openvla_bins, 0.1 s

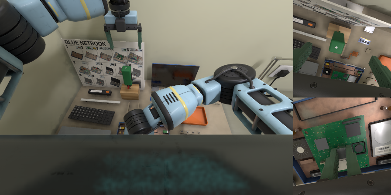R -28 203 519, 0 59 81, 100 8 -6, 15. L -90 -225 499, 0 58 81, 100 0 0, 110. Base. Head 0 54. Camera 1418, 0 -58 -81

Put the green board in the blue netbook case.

128 128 128 128 128 128 0 128 128 128 128 128 128 255 128 128 128 128 128
